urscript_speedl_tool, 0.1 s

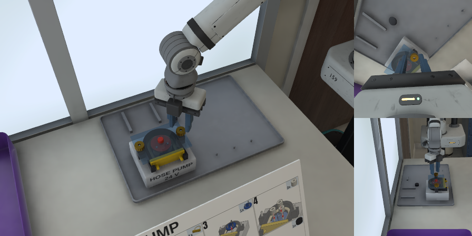R 0 675 572, 0 100 0, 92 0 -38, 32. Camera 794, -1 75 66, 100 1 0

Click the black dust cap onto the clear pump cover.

speedl(in_tool([0.179, -0.093, 0.039, 0.00, 0.00, -1.01]), a=5)
rq_move(169)
